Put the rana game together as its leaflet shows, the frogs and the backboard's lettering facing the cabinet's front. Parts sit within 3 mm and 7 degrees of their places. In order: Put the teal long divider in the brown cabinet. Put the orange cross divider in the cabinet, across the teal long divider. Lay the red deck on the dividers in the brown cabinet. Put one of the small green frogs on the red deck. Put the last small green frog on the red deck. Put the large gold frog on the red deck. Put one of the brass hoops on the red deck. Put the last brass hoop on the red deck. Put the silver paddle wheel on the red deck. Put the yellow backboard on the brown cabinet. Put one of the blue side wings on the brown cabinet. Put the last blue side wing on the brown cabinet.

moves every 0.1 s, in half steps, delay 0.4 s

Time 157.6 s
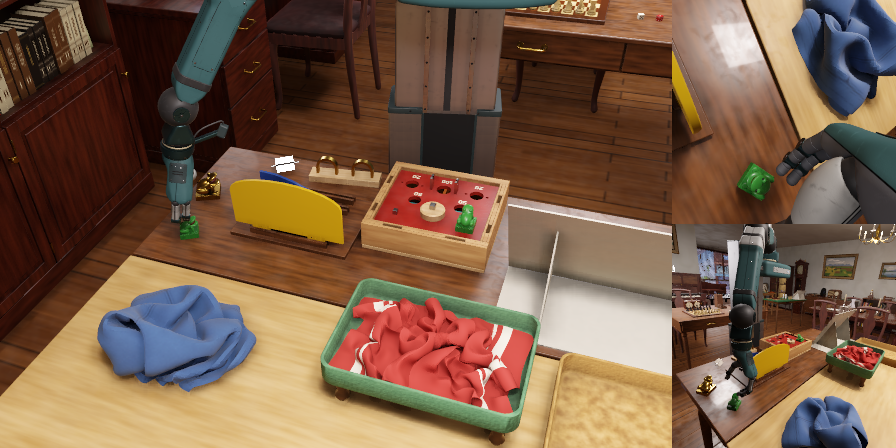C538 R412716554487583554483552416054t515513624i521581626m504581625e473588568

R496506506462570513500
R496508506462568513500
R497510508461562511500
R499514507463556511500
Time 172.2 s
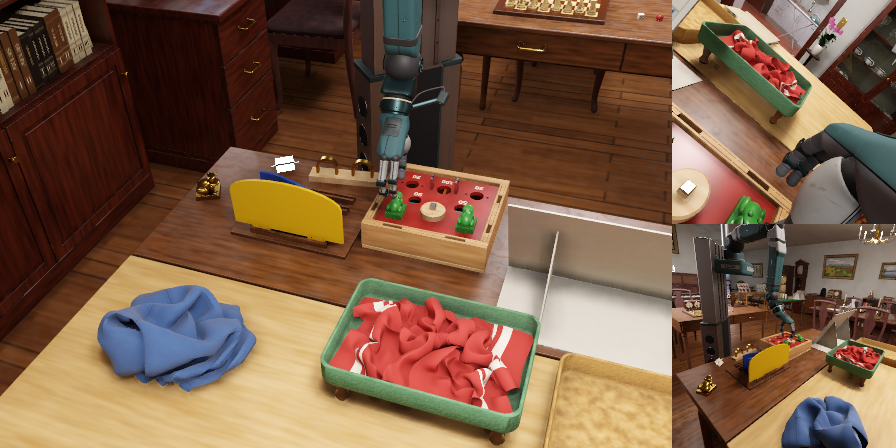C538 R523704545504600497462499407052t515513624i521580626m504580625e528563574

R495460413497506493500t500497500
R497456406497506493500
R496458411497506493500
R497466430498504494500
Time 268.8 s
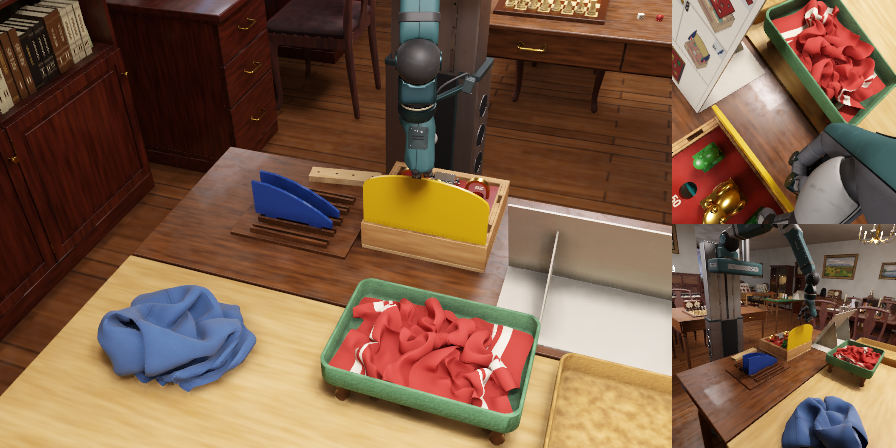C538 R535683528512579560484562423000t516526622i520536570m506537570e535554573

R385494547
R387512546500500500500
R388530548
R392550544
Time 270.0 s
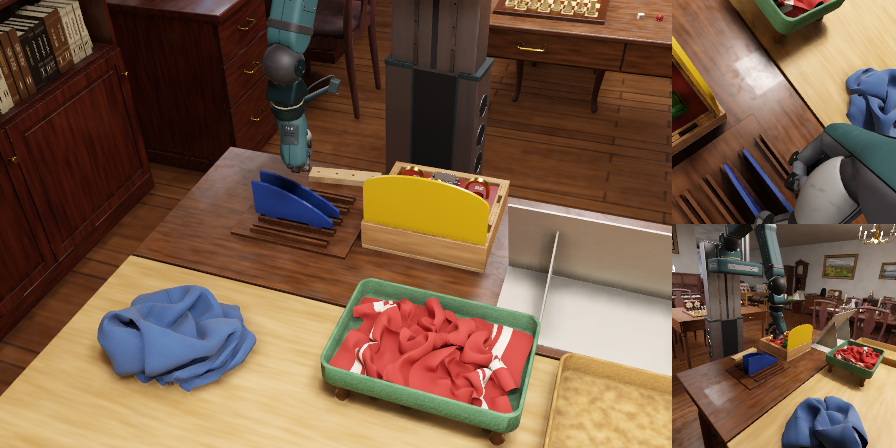C538 R475696553513579559484561422000t516524624i520536570m506537570e498560585

hold
hold
R500500500
R499502498
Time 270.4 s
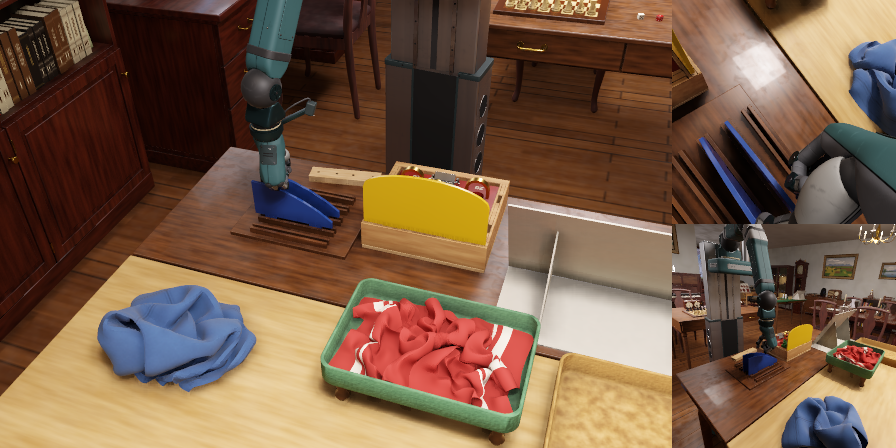C538 R465709557513579559484561422000t515523624i520536570m506537570e490575587

R500514494
R501526491
R501536493
R498538496
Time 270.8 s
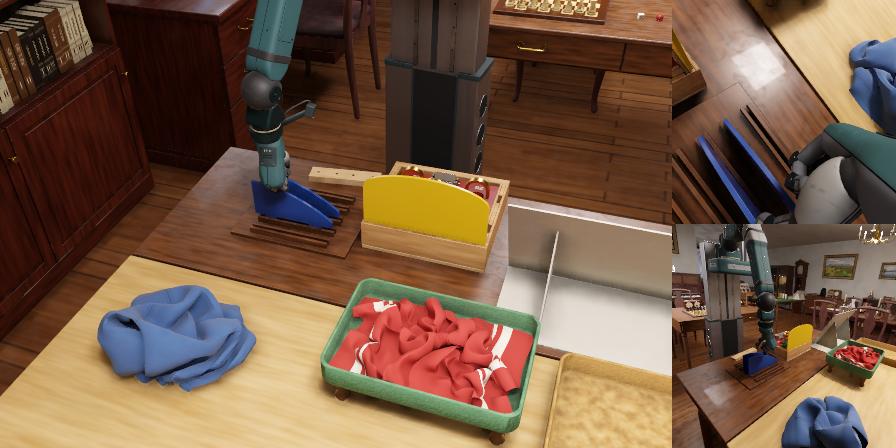C538 R465709557512580559484560422000t515523624i520536570m506537570e490576588

R499540498
R502538499
R503536501
R502532504
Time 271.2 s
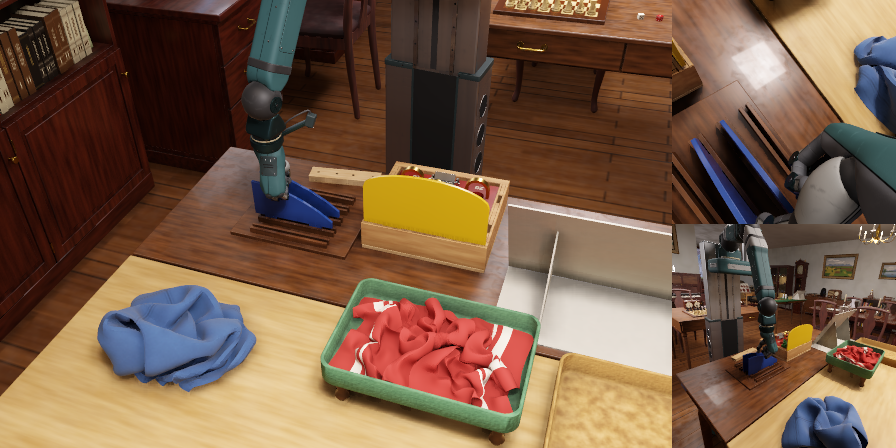C538 R465715556513580559484561422000t515523624i520536570m506537570e490581587

R500520504
hold
hold
hold
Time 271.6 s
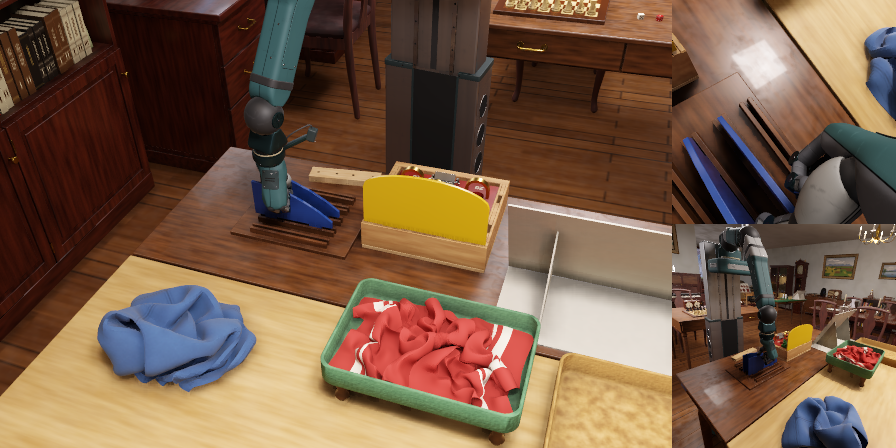C538 R465723556513580559484561422000t515523624i520536570m506537570e491590588

Rt500503500
Rt501513500
Rt501516498
Rt502519495
Rt505519493
Rt504519492i499500498
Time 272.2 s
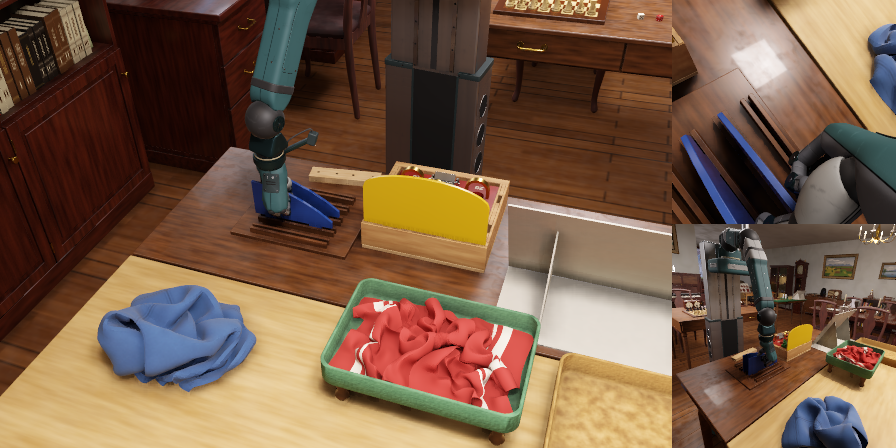C538 R465724556512580559484560422000t515523624i520536570m506537570e491592588

R503502501500500500500t504518491m499499500
Rt501517491i499499499
Rt498517492m499498500
Rt496516492
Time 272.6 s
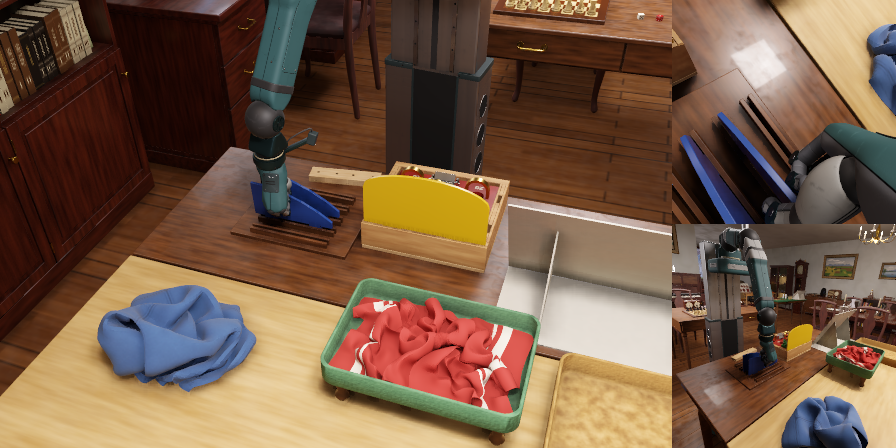C538 R465724556512580559483560422000t518539621i520537571m506537570e491592588

hold
hold
R497480499
R497462497
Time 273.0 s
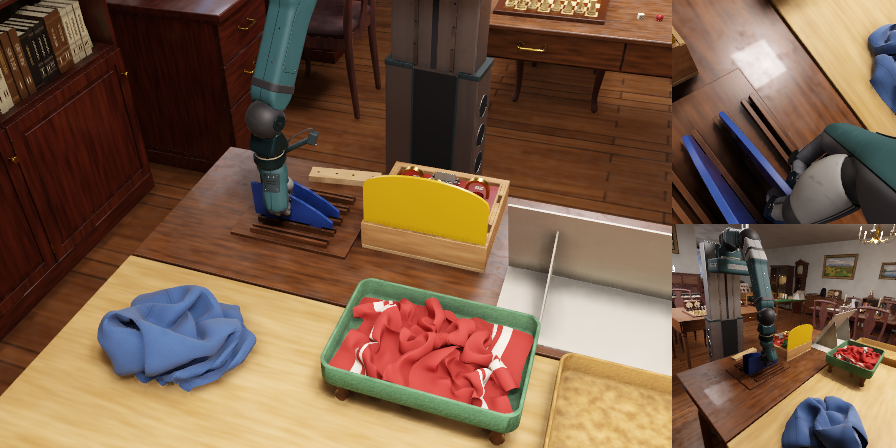C538 R465724556512580559484560422000t518544619i519538570m505536570e491592588

R496450495
R498454496
R499470498t498510496
Ri500499500m500499500
Rt498510495
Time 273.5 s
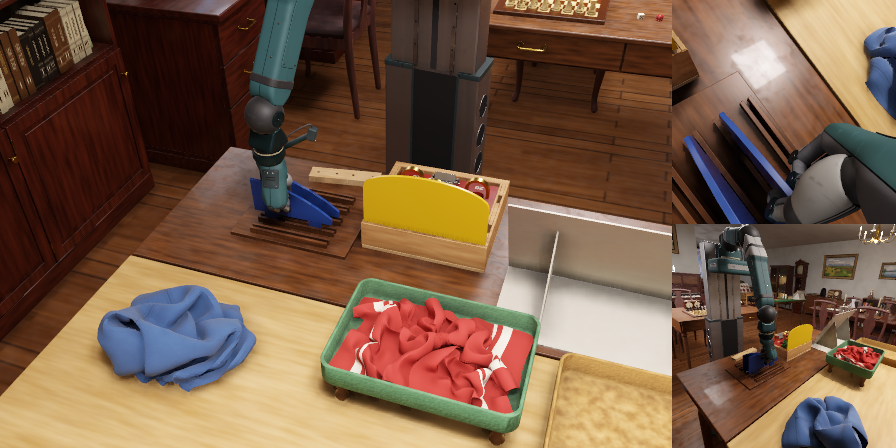C538 R465721556512580559484560422000t518544619i519538570m505536570e490588588

hold
R503498501
R519482499500494500500
R537464496500486500500
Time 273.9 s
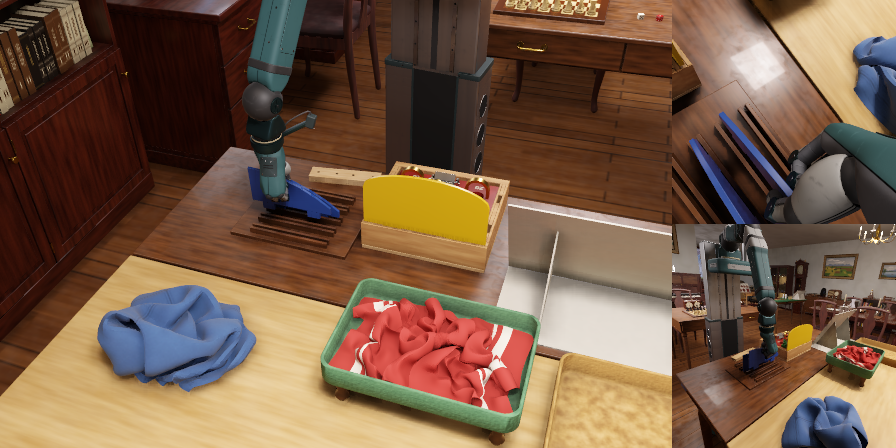C538 R465714555512580559483560422000t518543619i519538570m505536571e490582587

R558440489500478500500
R574422485500472500500
R586412484500468500500
R590410487500466500500
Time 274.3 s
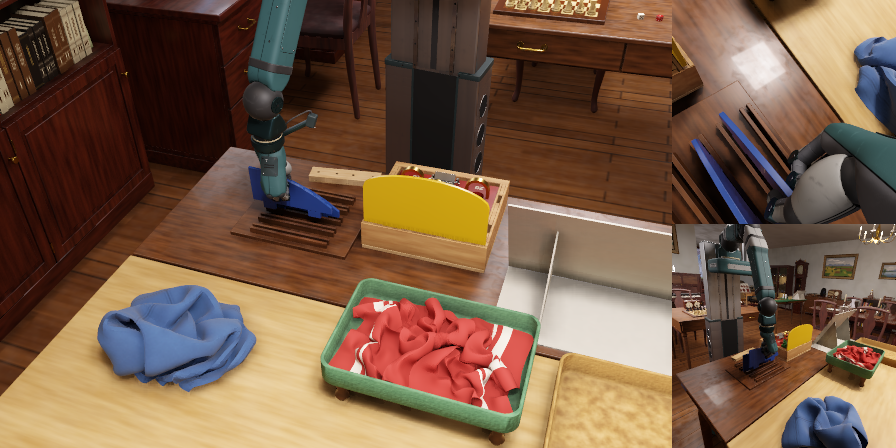C538 R466713556512580559485560422000t518544619i519538570m505536571e491580587

R591408491502464499500
R592410488502462499500
R601420483502460499500
R611434476502456499500
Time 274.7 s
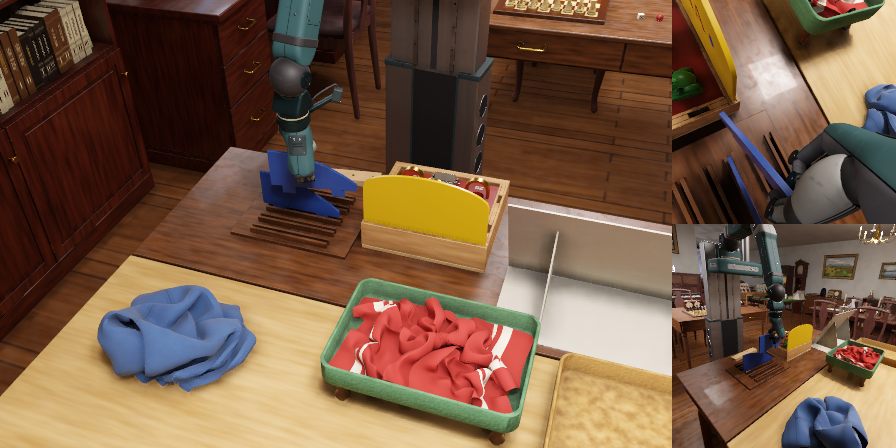C538 R480699553500580559499559420000t518544618i519538570m505536571e499563583

R617450474502452499500
R620462477502448499500
R626478481500446500500
R630490484500446500500
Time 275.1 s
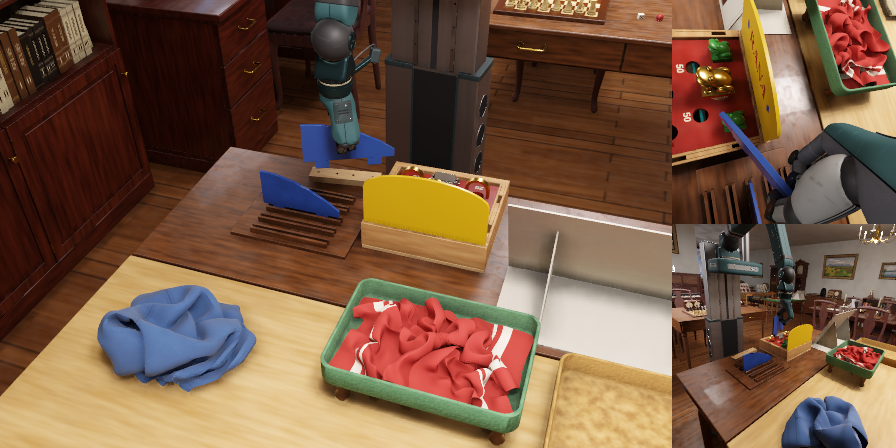C538 R499681550484580557521559422000t518544618i519538570m505536571e514545582

R629498482500446500500
R625500479500444500500
R626504481500446500500
R627510483500448500500
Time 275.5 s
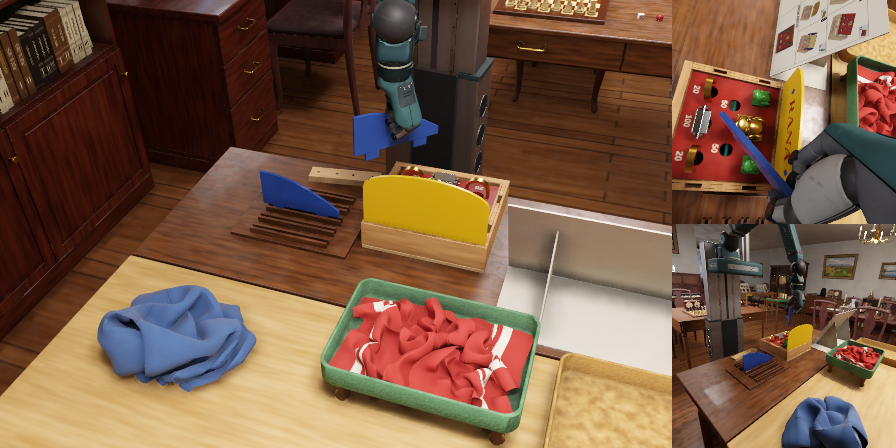C538 R523673545464580548547560435000t518544618i519538570m505536571e531537581

R617528485500452500500
R600552485500458500500
R566584493500472500500
R534608499497486499500
